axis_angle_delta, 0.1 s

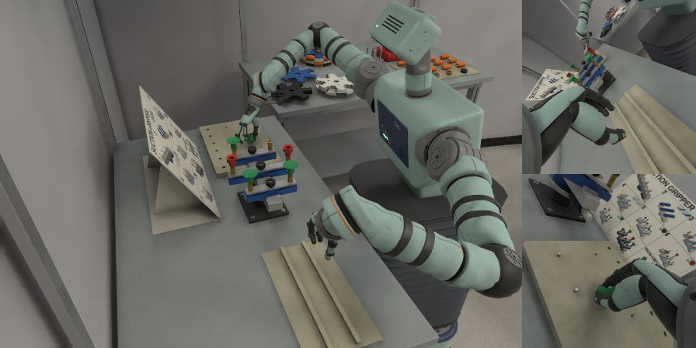R 492 -301 26, -4 7 -100, 86 51 0, 23, tips 18 28 105, 18 53 106, 3 73 105. L 442 356 140, 1 0 -100, -13 99 0, 36, tips 13 -15 104, 18 -64 105, 3 -63 105. Base. Camera 656 911 750, -13 -80 -58, -98 18 -3

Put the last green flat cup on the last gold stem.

right position: 0.0 -0.1 0.5; rotation: 0.20 0.96 -0.22 0.1; gripper: 0.8; thumb: 0.1 0.7 -0.2; index: -0.1 -0.6 -0.1; middle: 0.0 -0.1 0.0
left position: 0.0 0.0 0.0; gripper: 3.6; thumb: 0.0 0.0 0.0
